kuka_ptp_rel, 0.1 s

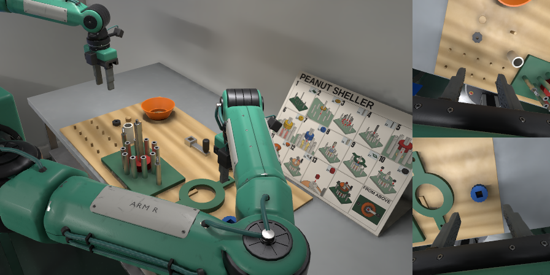R joints 89 73 -85 117 -88 93 -124, 487 -379 149, 0 0 -100, -19 -98 0, 70. L joints 116 44 -115 105 107 -79 56, 568 222 190, 0 -1 -100, 1 -100 1, 51. Torso joints 627. Camera -71 -777 723, 63 55 -54, 66 -75 1

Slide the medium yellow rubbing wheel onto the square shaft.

R: PTP_REL {A1 -0.43, A2 -2.24, A3 -0.02, A4 -2.13, A5 -0.44, A6 -0.30, A7 2.23}
R: GRIP(73.0)
